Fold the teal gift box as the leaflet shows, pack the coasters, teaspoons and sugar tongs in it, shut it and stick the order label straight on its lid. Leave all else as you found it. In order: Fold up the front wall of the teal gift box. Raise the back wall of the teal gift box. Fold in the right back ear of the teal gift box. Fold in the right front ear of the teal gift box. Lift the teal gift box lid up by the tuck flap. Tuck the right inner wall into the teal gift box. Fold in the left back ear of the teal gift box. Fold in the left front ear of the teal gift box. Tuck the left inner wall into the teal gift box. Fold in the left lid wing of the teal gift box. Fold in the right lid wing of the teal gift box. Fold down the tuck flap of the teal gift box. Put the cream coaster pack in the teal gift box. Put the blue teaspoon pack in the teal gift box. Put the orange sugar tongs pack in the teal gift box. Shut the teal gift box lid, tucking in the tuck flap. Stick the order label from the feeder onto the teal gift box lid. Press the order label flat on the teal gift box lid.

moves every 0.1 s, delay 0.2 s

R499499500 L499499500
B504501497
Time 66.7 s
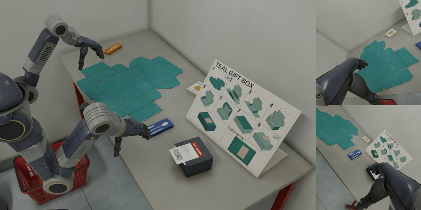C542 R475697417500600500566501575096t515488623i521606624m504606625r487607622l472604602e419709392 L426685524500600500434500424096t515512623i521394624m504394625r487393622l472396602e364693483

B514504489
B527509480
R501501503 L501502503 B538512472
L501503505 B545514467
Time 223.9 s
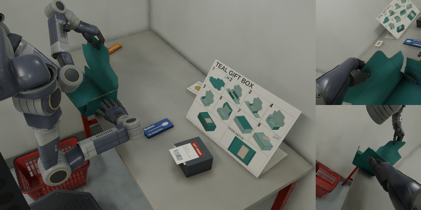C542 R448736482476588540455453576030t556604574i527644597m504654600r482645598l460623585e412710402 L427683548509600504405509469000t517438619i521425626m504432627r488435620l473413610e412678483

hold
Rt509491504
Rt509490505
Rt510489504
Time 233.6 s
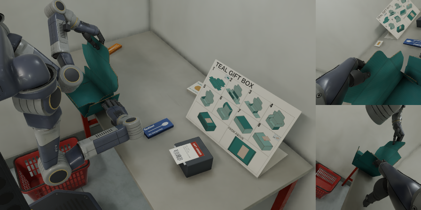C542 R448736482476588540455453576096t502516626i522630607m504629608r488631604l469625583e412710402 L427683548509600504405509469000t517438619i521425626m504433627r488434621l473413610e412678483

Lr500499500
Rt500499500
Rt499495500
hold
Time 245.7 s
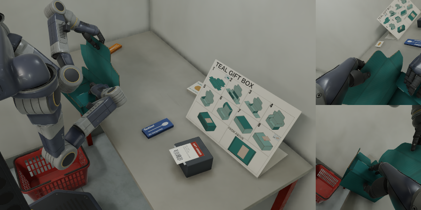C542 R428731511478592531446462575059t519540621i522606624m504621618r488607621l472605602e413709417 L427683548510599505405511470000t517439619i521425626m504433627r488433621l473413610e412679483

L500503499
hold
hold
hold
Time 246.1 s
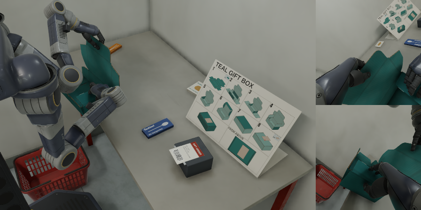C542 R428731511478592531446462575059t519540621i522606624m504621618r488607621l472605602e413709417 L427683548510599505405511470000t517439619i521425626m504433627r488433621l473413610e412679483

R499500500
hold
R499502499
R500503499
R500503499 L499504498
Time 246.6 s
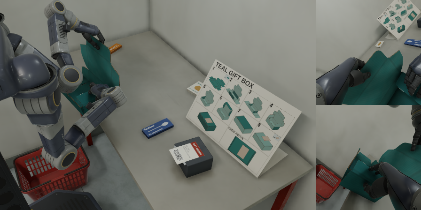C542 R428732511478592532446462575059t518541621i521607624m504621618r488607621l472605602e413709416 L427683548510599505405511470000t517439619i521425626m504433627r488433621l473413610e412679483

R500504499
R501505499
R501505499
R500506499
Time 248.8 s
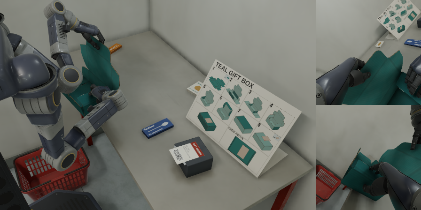C542 R429734511477591533446459574065t517536625i522610623m504621618r488608621l472605602e414709415 L427683548511599505405512470000t517438619i521425626m504433627r488433621l473413610e412679483

R502508497r499495502
R502508497r500493502
R502508496r500491503
R502508496r500490503
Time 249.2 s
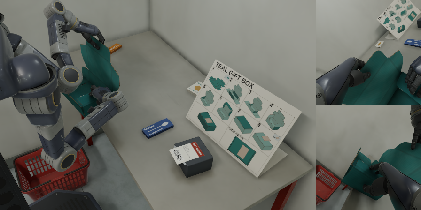C542 R429735511477591534446459573065t517536625i522611622m504621618r487609621l472605602e414709415 L427683548511599505405512470000t517438619i521425626m504433627r488433621l473413610e412679483

Rr500488503
R502507497r500487503
Rr501487503
Rr501488502
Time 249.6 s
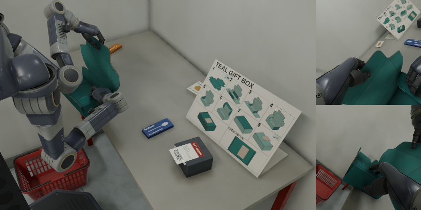C542 R429736510477591534446459573064t517536625i522610623m504621618r487607622l472605602e414710415 L427683548511599505405512470000t517438619i521425626m504433627r488433621l473413610e412679483

Rr501497500
R499500499t501501499r499506498 L499503499
Rr498513496
Rt502500498r497517495
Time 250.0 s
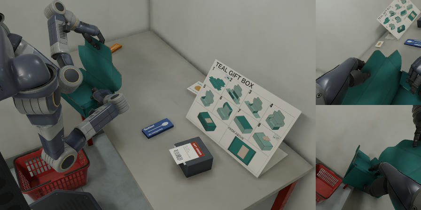C542 R430737510477592533446460574063t517536625i521605625m504621618r488600623l472605602e414710414 L427683548510599505405511470000t518438619i521424626m504434627r488433621l473413610e412679483

Rr498513496
Rt502500498m500499502r500502500l500499501
Rt500501500m500485506r501486504l500488506 L499504499
Rt499500501m500481504r500481506l497486507
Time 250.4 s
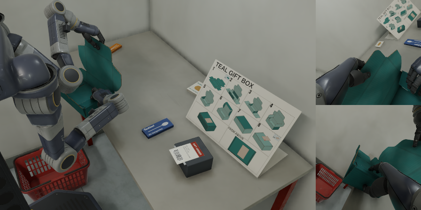C542 R430737510478592533446460574063t518536623i521605624m504621618r486617618l472604602e414710414 L427683548510599505405511470000t518438619i521424626m504434627r488433621l473413610e412679483

Rm500481504r498481505l496483507
Rt499500501m498488504r496480503l497482505
Rt500501502m499482501r494480502l498482504
Rt500504501m500481499r495479500l499482503
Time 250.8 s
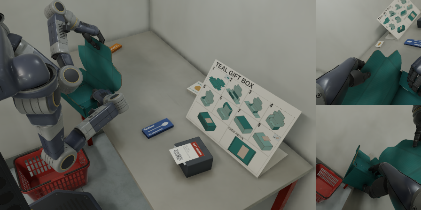C542 R429737510477592533445460574053t518535624i521605625m504601624r485600624l469589609e414710414 L427683548511599505405511470000t518438619i521424626m504434627r488433621l473413610e412679483

Rt501509499m501481498r498480499l500482502
Rt502513496m501485499r503481498l500482501
Rt501507497m500486499r507482497l501482500
Rt500503498m500487499r509483496l502482500
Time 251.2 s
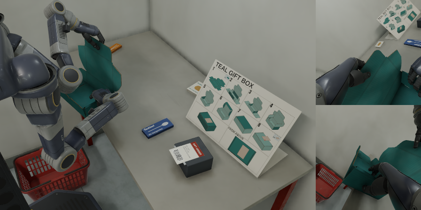C542 R429737510478592533444461573043t517534626i521605625m503579624r479579625l466576613e414709415 L427683548511599504405511470000t518438619i521424626m505434627r488433621l473413610e412679483

Lt496479486
hold
Rt499512497m501485495r501483494
Rt500520495m501485494r501483494
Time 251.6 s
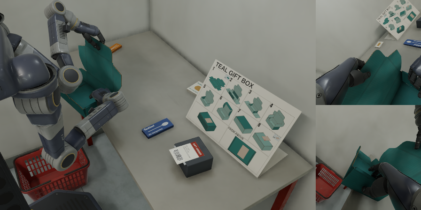C542 R428736510478592533443461572043t517528626i521605625m503568624r487568623l466568613e414709416 L427683548511599504405511471000t518438619i521424626m505434627r488433621l473413610e411679483

Rt500525492
Rt500529491r502487495
Rt500533489
Rt500536488
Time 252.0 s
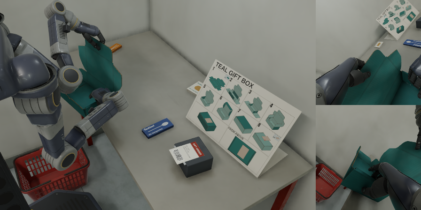C542 R428736510478592532443461572041t517528626i521605625m503564623r486565622l465566613e414709416 L427683548511599504405511471000t518438619i521424626m505434627r488433621l473413610e412679483

hold
hold
hold
hold
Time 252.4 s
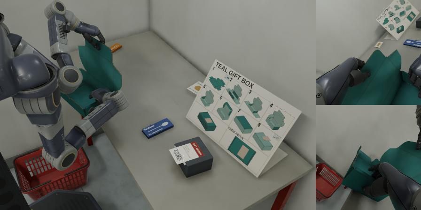C542 R429736510478592531442462572039t516530626i521605625m503564623r486565622l465567613e414709416 L427683548511599504405511471000t518438619i521424626m505434627r488433621l473413610e412679483

hold
R503504497500504502500
R503505498499504501500
R502505498498504500500
R502505499497504500500
R502505499496504500500
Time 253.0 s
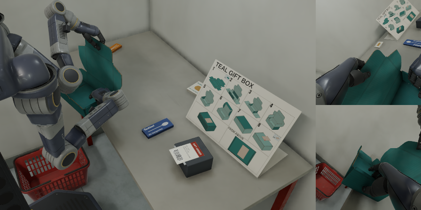C542 R429736510480593529441464572039t516531626i521605625m503565623r486565622l465567613e414709417 L427683548510599504405511471000t518438619i521424626m505434627r488433621l473413610e412679483

R501506499496503499500
R501506499496503499500
R501506500495502499500
R501507500495502499500
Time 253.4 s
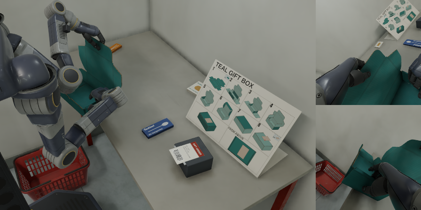C542 R429736510483595526439469573038t517531626i521605625m503564623r486565622l465566613e414709418 L427683547510599504405511471000t518438619i521424626m505434627r488433621l473413610e411679483

R501507500495502499500 L498505502
R500507500494502499500t495509496
R500508500494502499500t493509495
R500508500494502499500t492507495l502496500
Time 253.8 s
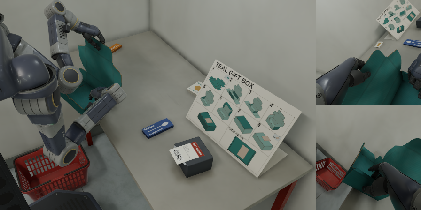C542 R429737510487597521437476574038t517532626i521605625m503563622r487564621l466564613e414708421 L427683548511599505405511471000t518438619i521424626m505434627r488433621l473413610e411679483

R501508499494501498500t493512495 L497504501
R501509498494500498500t496520493 L497504501t494480486
R502509498494501498500t499527492m500493498r501493498
R501508498495501498500
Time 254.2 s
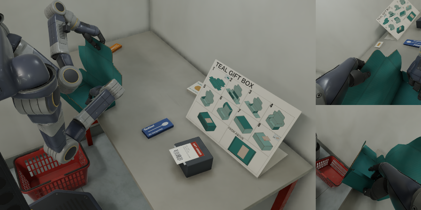C542 R428737511490598515436482575040t512528625i521605625m504560621r487560620l467560613e414708423 L427683548511599504405511471000t518438619i521424626m505434627r488433621l473413610e411679483

R501508498496501499500
R501509499496501500500l502499500
hold
Rm501492497l502498500
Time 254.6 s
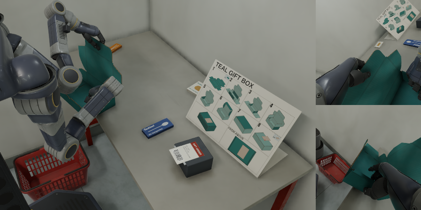C542 R428737511493599511435487575038t511530625i521605625m503561621r487560620l467560613e414708425 L427683547511599505405511471000t518438619i521424626m505434627r488433621l473413610e411679483

hold
Rl502498500
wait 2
R500507499
R500505499
R500503500
R500502500
hold
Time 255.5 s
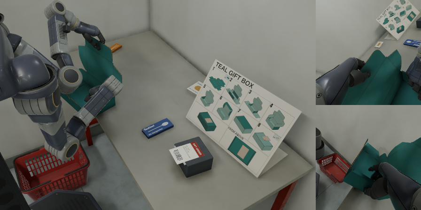C542 R428737511493599510435488575038t512530625i521605625m503561621r487561620l469560613e414707425 L428683548511599505405511471000t518438619i521424626m505434627r488433621l473413610e411679483

hold
Rt495498499m500510499r500511500l499511500
Rt495497499r501513501l501512500
Rm501510499r503515502l501515499
Rt499499499m502516503r505518502l502515498
